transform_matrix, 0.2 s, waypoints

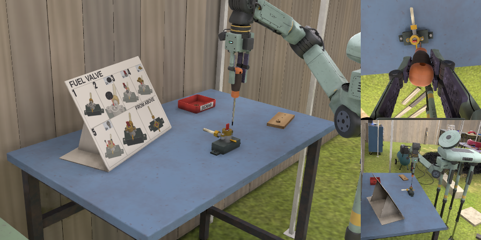R 555 224 255, 0 1 -100, 2 -100 -1, 31. Base. Camera -384 1311 631, 70 -63 -35, -66 -75 3
matrix: 1.000 0.022 0.003 0.555 0.022 -1.000 0.005 0.224 0.003 -0.005 -1.000 0.255; gripper: 0.031
base: 0.000 0.000 0.000

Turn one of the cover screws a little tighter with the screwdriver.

matrix: 0.982 0.186 0.002 0.547 0.186 -0.982 0.006 0.232 0.003 -0.005 -1.000 0.261; gripper: 0.000
